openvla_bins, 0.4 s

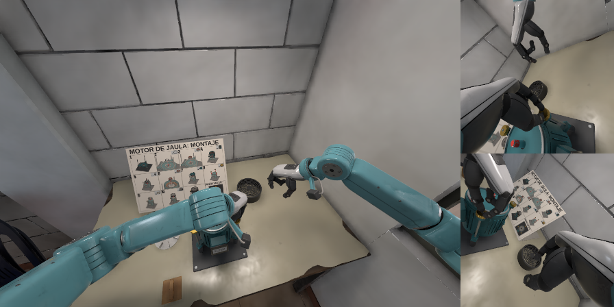R 172 130 546, -1 78 63, -69 -46 56, 23, tips 15 20 124, 15 74 126, 6 43 74. L 20 205 492, 0 77 64, -48 56 -68, 0, tips 11 -39 122, 21 -56 124, 7 -45 69. Base. Camera 1432, 0 -78 -63

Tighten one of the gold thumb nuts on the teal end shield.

128 128 128 128 128 128 61 128 128 128 128 128 128 128 128 128 128 128 128 128 128 128 0 122 136 130 133 121 131 128 128 128 128 128 128
